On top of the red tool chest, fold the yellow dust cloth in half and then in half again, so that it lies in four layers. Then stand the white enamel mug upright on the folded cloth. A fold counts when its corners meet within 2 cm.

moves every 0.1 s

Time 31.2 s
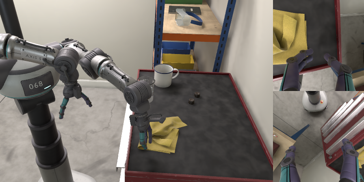C535 R454621394500600500575500566083t500450596i508549597m492549597e399567395 L510640376517596478472483405020t500516596i508484597m492485597e467598429

L503500503501501498500t500502500i500498500m500498500
L507500506502504497500t500505500i500495500m500495500
L512500509503507495500t500508500i500493500m500492500
L517501512504509493500t500506500i500494500m500494500
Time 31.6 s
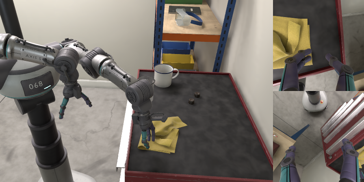C535 R454621394500600500575500566083t500450596i508549597m492549597e399567395 L513640379520596479466487407029t500520596i508480597m492481597e468597429

L519500514505510491500
L520500515506511491500
L520501515506510491500
L519501514505509492500
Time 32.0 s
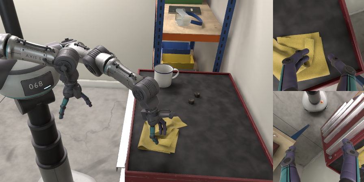C535 R454621394500600500575500566083t500450596i508549597m492549597e399567395 L522640385529594483451500413035t500524596i508477597m492477597e469596431

L514500511504508494500
L509500507502505496500
L504500504501502498500
hold
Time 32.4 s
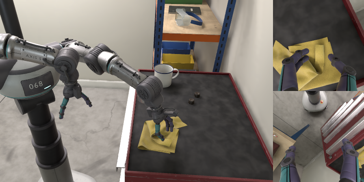C535 R454621394500600500576500566083t500450596i508549597m492549597e399567395 L527641388534593484445506417035t500524596i508477597m492477597e470595432

hold
hold
L499504499
L499510499
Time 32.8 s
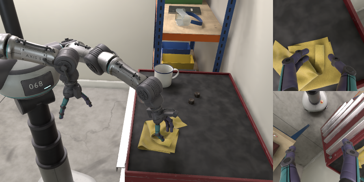C535 R454621394500600500576500566083t500450596i508549597m492549597e399567395 L526642388534593484445506417035t500524596i508477597m492477597e470596432

L499515498
L499516498
L499513499
L499509500
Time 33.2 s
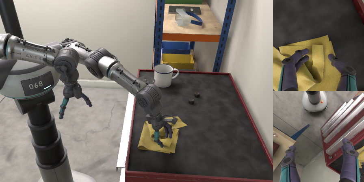C535 R454621394500600500575500566083t500450596i508549597m492549597e399567395 L526648388534593484445506417035t500524596i508477597m492477597e471599431

hold
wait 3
Lt500499500i500502500m500502500
Lt500495500i500505500m500505500
Li500505500m500505500
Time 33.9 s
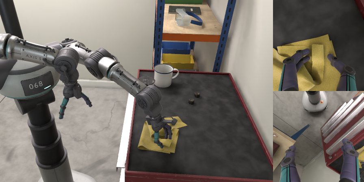C535 R454621394500600500576500566083t500450596i508549597m492549597e399567395 L526649388534593484445506417030t500521596i508480597m492480597e470599431

Lt500495500i500505500m500505500
Lt500495500i500505500m500505500
Lt500495500i500505500m500505500
Lt500495500i500505500m500505500
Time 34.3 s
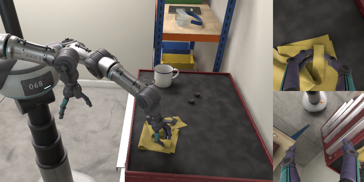C535 R454621394500600500576500566083t500450596i508549597m492549597e399567395 L526649388534593484445506417019t500515596i508485597m492485597e470599431

Lt500495500i500506500m500505500
Lt500495500i500505500m500505500
Lt500495500i500506500m500505500
Lt500495500i500506500m500506500
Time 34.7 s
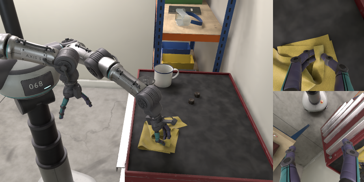C535 R454621394500600500576500566083t500450596i508549597m492549597e399567395 L526649388534593484445506417007t500510596i508491597m492491597e470599431

Lt500495500i500506500m500506500
Lt500495500i500506500m500506500
Lt500495500i500506499m500506499
Lt500495500i500506499m500506499
Lt500494499i500506499m500507499
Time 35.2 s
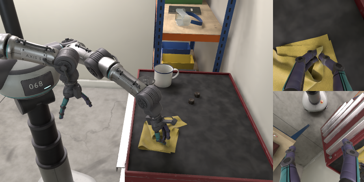C535 R454621394500600500576500566083t500450596i508549597m492549597e399567395 L526649388534593484445506417000t500505597i508497598m492496598e470599431

Lt500495499
Lt500493497i500507497m500506497
Lt500489494i500510495m500509495
Lt500488494
hold
Lt500489495
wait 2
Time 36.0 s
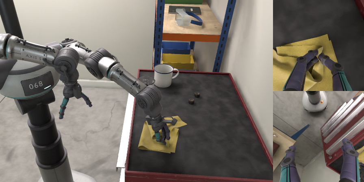C535 R454621394500600500575500566083t500450596i508549597m492549597e399567395 L526649388534593484445506417000t500505597i508497598m492497598e470599431

L500500499500498497500
L500499498501496494500
L500498496502494491500
L500498495503492489500
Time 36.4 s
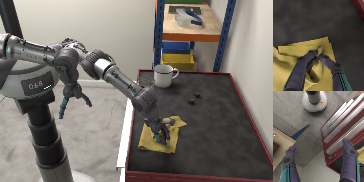C535 R454621394500600500576500566083t500450596i508549597m492549597e399567395 L526648387544589489452513413000t500505597i508497598m492497598e468599429

L499498495503492487500
L499498494502492487500
L499499493501494487500
L500500492501497487500
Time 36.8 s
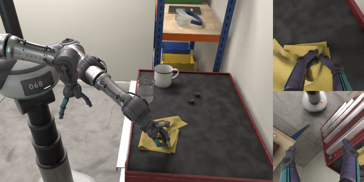C535 R454621394500600500576500566083t500450596i508549597m492549597e399567395 L526648384561579497464524410000t500505597i508497598m492497598e463602425

L500502492501499489500
L499502493500501493500
L499501496500501496500
hold
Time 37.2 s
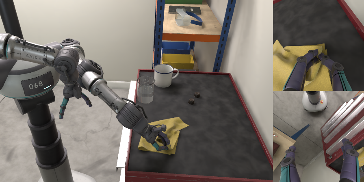C535 R454621394500600500575500566083t500450596i508549597m492549597e399567395 L526648381569573497466528410000t500505597i508497598m492497598e460606423

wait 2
Lt500490495i500508496m500508496
Lt500497498i500502498m500501498
Lt500505499i500494499m500494499
Lt500508499i500491499m500491499
Lt500509499i500490499m500491499
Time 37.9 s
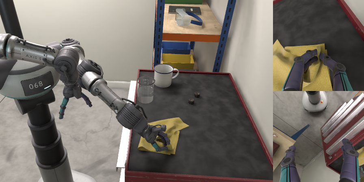C535 R454621394500600500576500566083t500450596i508549597m492549597e399567395 L526648381569573497466528410004t500508596i508494597m492493597e460606423

Lt500505500i500494500m500494500
Lm500498500
hold
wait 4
Le506495503
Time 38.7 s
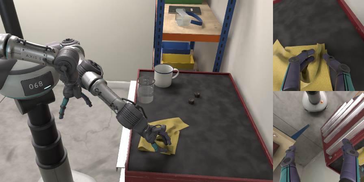C535 R454621394500600500576500566083t500450596i508549597m492549597e399567395 L526648381569573497466528410014t500513596i508488597m492488597e460606423

hold
Le506495504
hold
Le509496506
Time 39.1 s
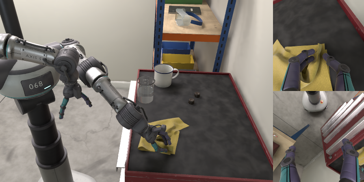C535 R454621394500600500575500566083t500450596i508549597m492549597e399567395 L526648381569573497466528410014t500513596i508488597m492488597e463604425

hold
Le507497506
L500500498499501499500
L500500495497501498500
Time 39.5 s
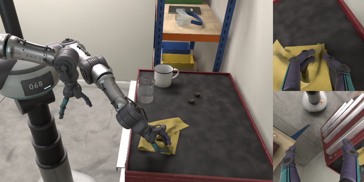C535 R454620394500600500575500566083t500450596i508549597m492549597e399567395 L526648381569572496466527410014t500513596i508488597m492488597e466603427

L498501491495502495500
L497502487494503491500
L496501485495503488500
L496499486497503486500m500499500
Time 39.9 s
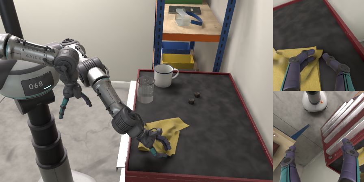C535 R454621394500600500576500566083t500450596i508549597m492549597e399567395 L526649376577563488466525409014t500513596i508488597m492488597e463605425

L497492492498503488500t500503500i500497500m500497500
L500485500499502493500
L506482514499501497500t500502500
L513484529
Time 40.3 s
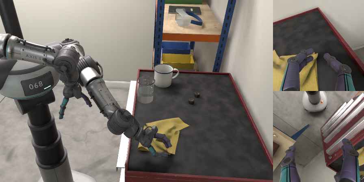C535 R454621394500600500575500566083t500450596i508549597m492549597e399567395 L526644376583553484466527410019t500516596i508485597m492485597e458600423

L516487537500500501500
L517490539501500503500
L516494535502501508500
L514498529503501513500
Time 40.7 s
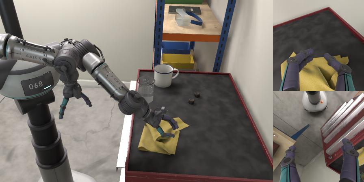C535 R454621394500600500576500566083t500450596i508549597m492549597e399567395 L533639392580558485464526410020t500516596i508485597m492485597e460588428

L513501524504501516500
L513502521504501518500
L512502520503502519500
L512502521503502518500
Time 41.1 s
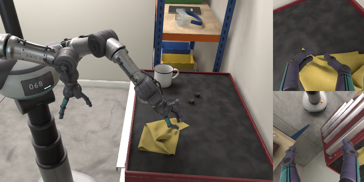C535 R454621394500600500576500566083t500450596i508549597m492549597e399567395 L539640401562577487456520412020t500516596i508485597m492485597e475585442

L512502521504502518500
L512502520504502518500
L510502516503501515500
L507501512502501510500
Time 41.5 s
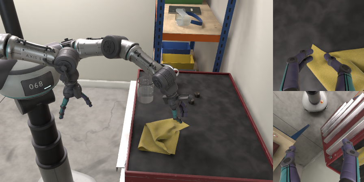C535 R454621394500600500575500566083t500450596i508549597m492549597e399567395 L543642409541591490450512414020t500516596i508485597m492485597e484593449

L503500507501501506500
L501500503
hold
hold
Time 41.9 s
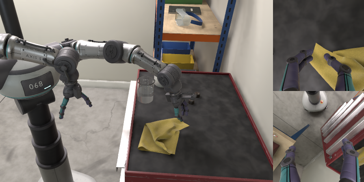C535 R454621394500600500575500566083t500450596i508549597m492549597e399567395 L544642411536593490449510415020t500516596i508485597m492485597e485597449

L499507499500500499500
L499514498
L500517498500500499500
L500518498500500499500
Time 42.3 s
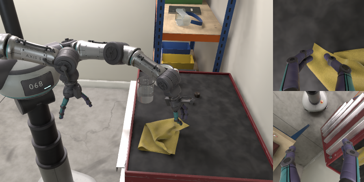C535 R454621394500600500576500566083t500450596i508549597m492549597e399567395 L544647411537593490449511415020t500516596i508485597m492485597e485598448

L499513499500500499500
L500507500
hold
L500503501
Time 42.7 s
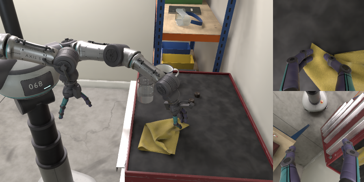C535 R454620394500600500576500566083t500450596i508549597m492549597e399567395 L544650410537592490449511415019t500515596i508485597m492485597e485600448

hold
Lt500502501
Lt500500501i500502500m500501500
Lt500496501i500506500m500505500
hold
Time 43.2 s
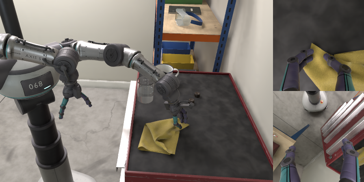C535 R454621394500600500576500566083t500450596i508549597m492549597e399567395 L544650410537592489449511415017t500515596i508487597m492486597e485599448

Lt500495500i500506500m500505500
Lt500495500i500506500m500505500
L501503501t500495500i500506500m500505500
Lt500495500i500506499
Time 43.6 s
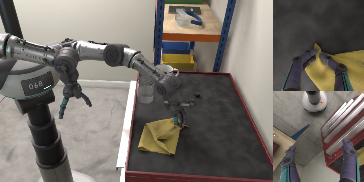C535 R454620394500600500575500566083t500450596i508549597m492549597e399567395 L544650411538592490449511415005t500509596i508494597m492491596e485600448

Lt500495500i500506499m500504500
Lt500495500i500506500m500505500
Lt500495500
Lt500494499i500506499
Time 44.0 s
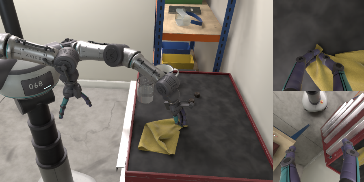C535 R454620394500600500575500566083t500450596i508549597m492549597e399567395 L544650411538592490449512415000t500505597i508497599m492492597e485600448

Lt500493499m500506500
Lt500496499
Lt500498499i500505498
Lt500498498m500507499
Lm500508499
hold
Lm500508499
Lm500509499
hold
Lt500496498i500506497m500506497
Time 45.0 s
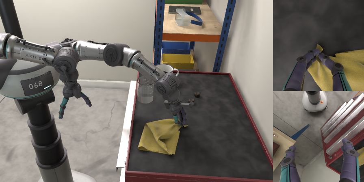C535 R454620394500600500575500566083t500450596i508549597m492549597e399567395 L544649411538592490449512415000t500505597i508497599m492494599e485599448

Lt500491496i500510496m500509496
Lt500490495i500510495m500510495
hold
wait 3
L499500498500501500500
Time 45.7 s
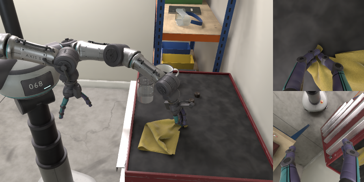C535 R454620394500600500575500566083t500450596i508549597m492549597e399567395 L544650411538592490449512415000t500504597i508497598m492495597e485600448

L498496495500503500500
L498492491499507500500
L497489488499511499500t500493497i500508496m500506498
L496492485499513499500t500494497i500508497m500505498
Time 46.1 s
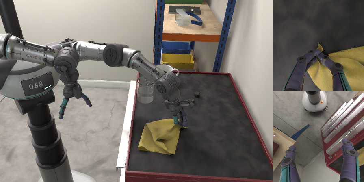C535 R454620394500600500576500566083t500450596i508549597m492549597e399567395 L543647407537592486441512420000t500504597i508497598m492496597e484599447

L496495482499515498500
L495497482499515498500
L493498482499515497500
L492499483498515497500
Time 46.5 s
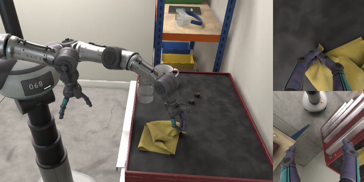C535 R454621394500600500575500566083t500450596i508549597m492549597e399567395 L541646399536590477425513435000t500505597i508498599m492497597e483601445

L492500484498515498500
L493500487499512498500
L495500491500509498500
L497499495
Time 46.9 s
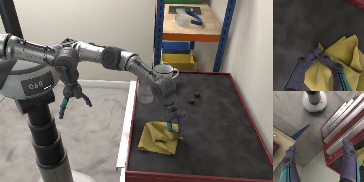C535 R454621394500600500575500566083t500450596i508549597m492549597e399567395 L538646393534589469415515449000t500505597i508498599m492497597e483601444

hold
hold
hold
L497501497500504500500
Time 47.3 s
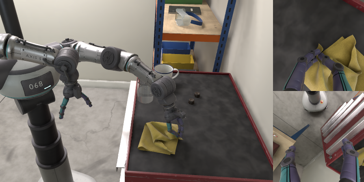C535 R454621394500600500576500566083t500450596i508549597m492549597e399567395 L538646393533589468414515451000t500505597i508498599m492497597e482601444

L494502493500508500500
L490504489500512499500
L487505486500515499500
L485504485500517499500
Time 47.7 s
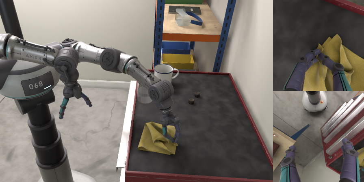C535 R454621394500600500576500566083t500450596i508549597m492549597e399567395 L533647387528589463406516468000t500505597i508498599m492497597e482602443

L485504487501516500500
L487504490501513500500
L490502492501510500500
L494501496
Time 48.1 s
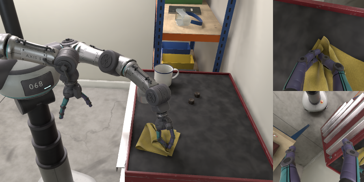C535 R454621394500600500575500566083t500450596i508549597m492549597e399567395 L528649383521589460402516486000t500505597i508498599m492497597e481604441

hold
L500500501500500500500
hold
L500499500
L499497499
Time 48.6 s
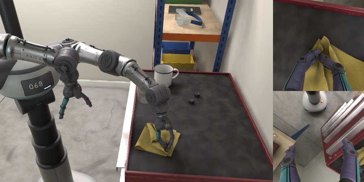C535 R454621394500600500576500566083t500450596i508549597m492549597e399567395 L528649383521589460402516486000t500505597i508498599m492497597e481604441

L498496497
L497497496
L497498495499500499500
L498499497
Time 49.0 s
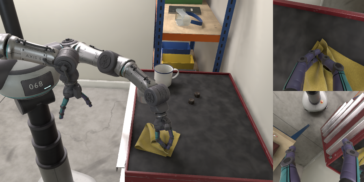C535 R454621394500600500576500566083t500450596i508549597m492549597e399567395 L527648382521589459402517486000t500505597i508498599m492497597e480604440

hold
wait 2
Lt500497498i500503497m500501499
Lt500504499i500495498m500495499
Lt500508499i500490498m500491499
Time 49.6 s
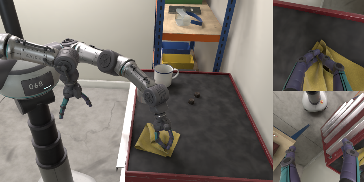C535 R454621394500600500576500566083t500450596i508549597m492549597e399567395 L527648381521589459402517486000t500506596i508497598m492496597e480603440

Lt500509500i500489499m500490500
Li500492500m500493500
Lt500503500
Lm500499500
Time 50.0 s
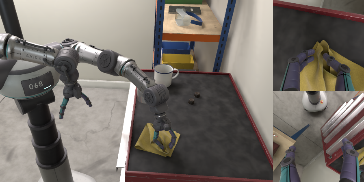C535 R454621394500600500575500566083t500450596i508549597m492549597e399567395 L527648381521589459402517486016t500514596i508487597m492487596e480603440

hold
hold
L499494500
L499489501501501500500
L497484504503502501500
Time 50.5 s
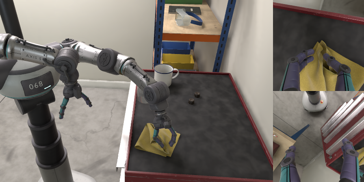C535 R454621394500600500576500566083t500450596i508549597m492549597e399567395 L526645382521589460402517487016t500514596i508487597m492487596e480602440

L495482507505502501500
L492484511510504501500
L489489515514506502500
L488491516516507503500
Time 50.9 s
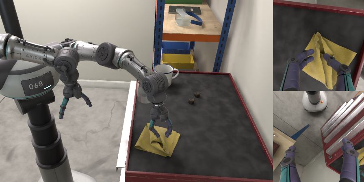C535 R454621394500600500575500566083t500450596i508549597m492549597e399567395 L523639387516595473401516496016t500514596i508487597m492487596e479597440

L489492516516507503500
L492494512512506502500
L494496508508504502500
L496497504504502501500
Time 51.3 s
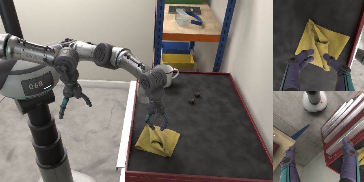C535 R454621394500600500575500566083t500450596i508549597m492549597e399567395 L519637392512599488401512506016t500514596i508487597m492487596e477596438

hold
L500500501
hold
hold
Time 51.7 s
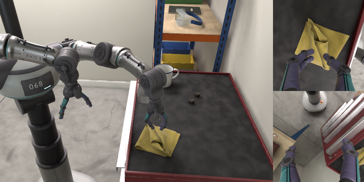C535 R454621394500600500576500566083t500450596i508549597m492549597e399567395 L519637392512599488401512507016t500514596i508487597m492487596e477595439

L501502499501503497500
L502504498501506494500
L503507497502509491500e502496506
L504509497502512488500e504494506
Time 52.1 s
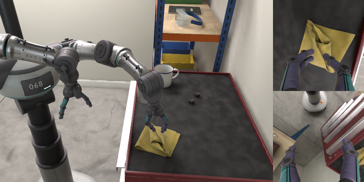C535 R454621394500600500576500566083t500450596i508549597m492549597e399567395 L520639391520597489404522517016t500514596i508487597m492487596e478594440

L505510497502513487500
L505510497502513488500
L504511498501510491500
L502512499501506494500
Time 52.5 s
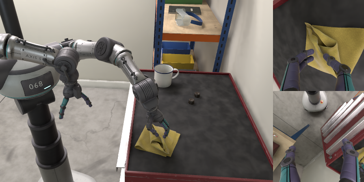C535 R454621394500600500576500566083t500450596i508549597m492549597e399567395 L523644390534593486413536533016t500514596i508487597m492487596e478592441

L500512499
L498511499
L493507498
L488503498
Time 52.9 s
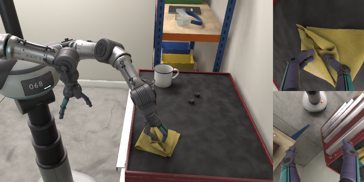C535 R454621394500600500575500566083t500450596i508549597m492549597e399567395 L521648389535593487414537534016t500514596i508487597m492487596e478593441

L485500498
L485499498
L484500498
L485500499
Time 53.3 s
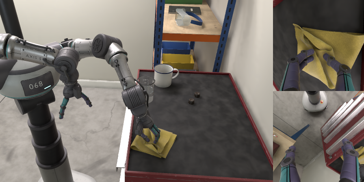C535 R454621394500600500576500566083t500450596i508549597m492549597e399567395 L514648388535593486414537534016t500514596i508487597m492487596e476589441

L488499500
L491499501
L495499501
hold
